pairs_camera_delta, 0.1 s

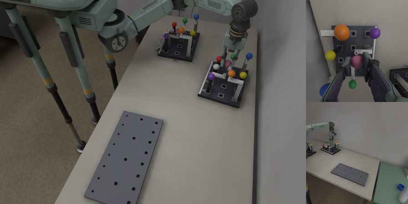R 336 -179 1039, 1 63 78, -92 -30 26, 27. Base. Camera 876, -1 -63 -78

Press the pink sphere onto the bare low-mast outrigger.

position x=+3 y=+11 z=+14 rotation rx=+0.0 ry=+0.3 rz=-0.3 grip=-27 | base forward=+0 left=+0 turn_left=+0.0
